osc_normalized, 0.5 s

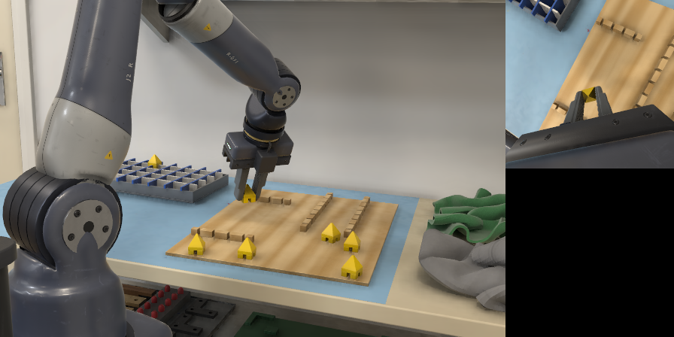R 465 -98 873, 30 29 -91, 69 -72 0, 23. Base. Camera -534 -448 1171, 92 31 -23, 33 -94 2

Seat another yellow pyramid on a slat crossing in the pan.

[0.367, 0.411, 0.010, 0.006, 0.001, 0.264, 0.72, 0.000, 0.000, 0.000]
